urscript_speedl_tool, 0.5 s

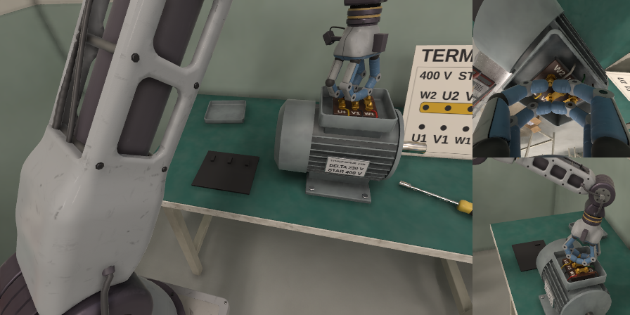R 236 303 501, 1 98 -20, 84 10 53, 5, tips 19 -11 131, 18 10 130, -18 6 129, -18 -6 130. Base. Camera 535, -5 68 73, 100 7 0

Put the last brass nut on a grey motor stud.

speedl(in_tool([0.001, -0.004, 0.000, 0.04, 0.02, 0.20]), a=5)
rq_move(255)
set_thumb([0.000, 0.000, 0.000])
set_index([0.000, 0.000, 0.000])
set_middle([0.000, 0.000, 0.000])
set_ring([0.000, 0.000, 0.000])
set_base([0.000, 0.000, 0.000])
